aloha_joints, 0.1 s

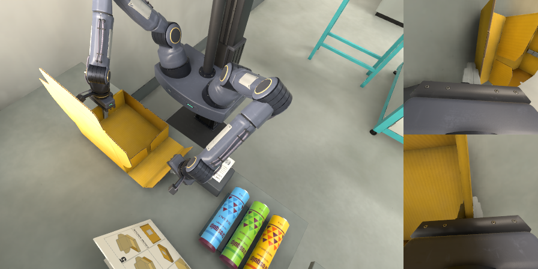R joints -1 38 6 104 -43 38 38, 499 -176 23, 17 -1 -99, -1 -100 1, 9. L joints 33 41 25 87 -5 58 -11, 503 238 48, -1 -53 -85, 0 -85 53, 0. Torso joints 436. Base. Camera 785 490 927, -47 -26 -84, -62 78 11
[0.583, 0.713, 0.436, 1.522, -0.091, 1.016, -0.190, 0.00, -0.011, 0.656, 0.110, 1.810, -0.743, 0.672, 0.661, 0.08, 0.436, 0.000, 0.000, 0.000]

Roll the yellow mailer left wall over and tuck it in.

[0.633, 0.732, 0.508, 1.527, 0.012, 1.035, -0.240, 0.20, -0.015, 0.664, 0.102, 1.816, -0.754, 0.651, 0.674, 0.00, 0.435, 0.000, 0.000, 0.000]
